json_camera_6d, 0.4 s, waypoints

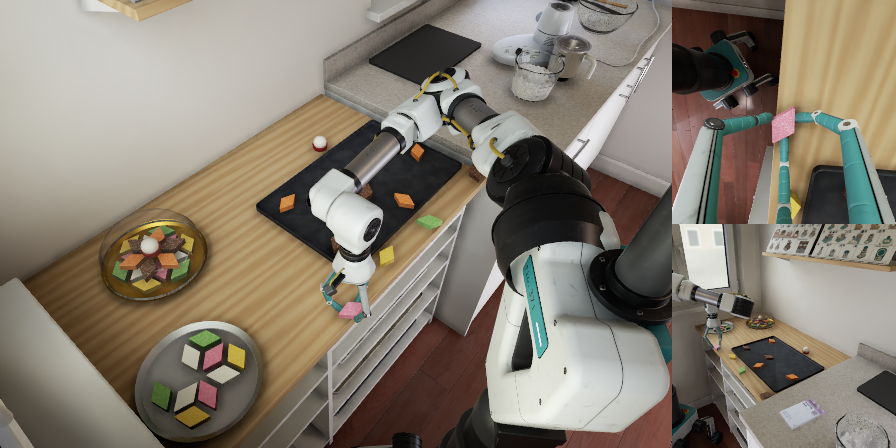R 35 187 1042, 0 67 74, -42 -67 61, 38, tips 0 -26 200, 21 12 200, -21 13 200. Base. Camera 915, 0 -67 -74
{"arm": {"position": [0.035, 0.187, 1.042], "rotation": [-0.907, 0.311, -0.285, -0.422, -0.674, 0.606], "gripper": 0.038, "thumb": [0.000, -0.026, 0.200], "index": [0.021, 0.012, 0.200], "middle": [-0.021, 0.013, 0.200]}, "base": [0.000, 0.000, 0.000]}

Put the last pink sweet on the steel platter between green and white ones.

{"arm": {"position": [0.035, 0.188, 1.042], "rotation": [-0.907, 0.310, -0.285, -0.421, -0.675, 0.606], "gripper": 0.020, "thumb": [0.000, -0.018, 0.197], "index": [0.012, 0.007, 0.197], "middle": [-0.012, 0.007, 0.196]}, "base": [0.000, 0.000, 0.000]}
